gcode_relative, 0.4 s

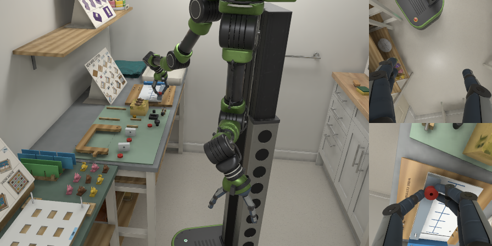R 221 -761 87, 4 0 -100, 99 15 4, 18, tips 0 -18 145, 12 16 145, -12 17 146. L 136 487 168, 0 -6 -100, -78 62 -4, 126, tips 0 75 145, 12 -74 147, -12 -74 147. Base. Camera 482 1324 949, -18 -87 -46, -98 19 3

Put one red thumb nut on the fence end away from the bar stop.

T1 G91 G1 X0.0 Y0.0 Z0.3 A-0.1 B0.3 C-11.0 S21.7
T1 M100 (thumb) 0.0 -18.3 6.0
T1 M100 (index) 0.0 13.7 4.5
T1 M100 (middle) 0.0 14.2 4.0
T2 G91 G1 X0.3 Y-0.3 Z0.1
